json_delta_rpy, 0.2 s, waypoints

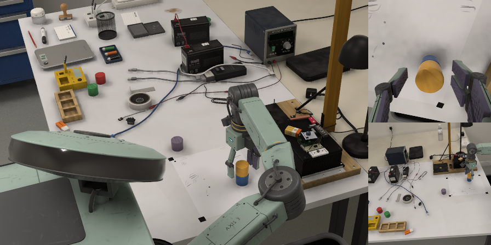R 628 449 60, 0 0 -100, 97 26 0, 70. Camera 69 -756 1174, 25 77 -58, 94 -33 -4

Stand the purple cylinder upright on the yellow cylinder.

{"arm": {"position": {"x": 0.0, "y": 0.0, "z": 4.0}, "rotation": {"roll": 0.1, "pitch": 0.1, "yaw": 0.0}}}
